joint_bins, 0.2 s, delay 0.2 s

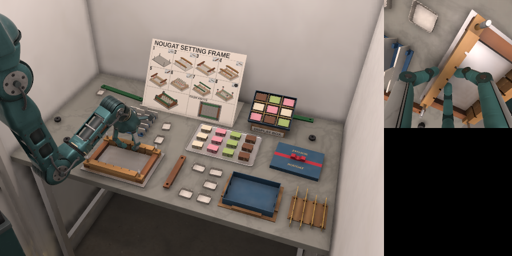R joints -2 1 114 14 -75 161, 448 44 42, 4 2 -100, -92 -39 -4, 33, tips 0 -30 153, 20 11 151, -19 11 151. Torso joints 744. Base. Camera -198 -873 1012, 57 53 -63, 68 -74 0

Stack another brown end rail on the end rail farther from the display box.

128 129 129 128 126 129 83 128 128 128 127 127 128 130 126 128 128 128 128 128
